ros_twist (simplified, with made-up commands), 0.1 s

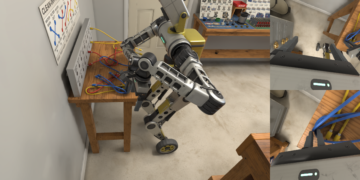R 340 113 812, 27 22 -94, 62 -79 -1, 14. L 337 380 1011, 20 0 -98, 0 -100 0, 110. Base. Camera 442 920 1590, -14 -71 -69, -99 15 4

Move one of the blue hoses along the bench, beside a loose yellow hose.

right_twist: {linear: {x: -0.004, y: -0.011, z: 0.000}, angular: {x: -0.02, y: -0.02, z: -0.04}}
right_gripper: {position: 0.030}
left_twist: {linear: {x: 0.000, y: 0.000, z: 0.000}, angular: {x: 0.00, y: 0.00, z: 0.00}}
left_gripper: {position: 0.110}
cmd_vel: {linear: {x: 0.000, y: 0.000}, angular: {z: 0.00}}
